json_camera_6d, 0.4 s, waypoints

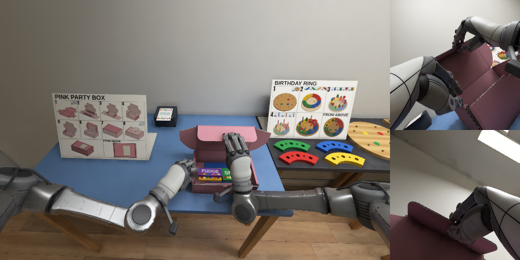R 114 29 582, -15 -75 64, -1 -65 -76, 0, tips 17 43 134, 26 57 136, 7 58 136, -12 58 133. L -8 160 611, 42 10 90, -38 92 8, 4, tips 17 -41 134, 25 -61 136, 7 -61 136, -11 -61 132. Base. Head 0 41. Camera 1427, 0 -75 -66
{"right": {"position": [0.114, 0.029, 0.582], "rotation": [-0.989, 0.122, -0.087, -0.013, -0.646, -0.763], "gripper": 0.000, "thumb": [0.017, 0.043, 0.134], "index": [0.026, 0.057, 0.136], "middle": [0.007, 0.058, 0.136], "ring": [-0.012, 0.058, 0.133]}, "left": {"position": [-0.008, 0.160, 0.611], "rotation": [0.827, 0.374, -0.420, -0.378, 0.923, 0.076], "gripper": 0.004, "thumb": [0.017, -0.041, 0.134], "index": [0.025, -0.061, 0.136], "middle": [0.007, -0.061, 0.136], "ring": [-0.011, -0.061, 0.132]}, "base": [0.000, 0.000, 0.000], "head": [0.001, 0.722]}

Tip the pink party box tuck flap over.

{"right": {"position": [0.115, 0.031, 0.587], "rotation": [-0.990, 0.118, -0.077, -0.014, -0.627, -0.779], "gripper": 0.000, "thumb": [0.020, 0.058, 0.128], "index": [0.023, 0.047, 0.132], "middle": [0.006, 0.051, 0.133], "ring": [-0.011, 0.053, 0.131]}, "left": {"position": [-0.008, 0.161, 0.612], "rotation": [0.827, 0.374, -0.420, -0.378, 0.923, 0.076], "gripper": 0.007, "thumb": [0.016, -0.037, 0.135], "index": [0.025, -0.061, 0.136], "middle": [0.007, -0.061, 0.136], "ring": [-0.011, -0.061, 0.131]}, "base": [0.000, 0.000, 0.000], "head": [0.002, 0.722]}
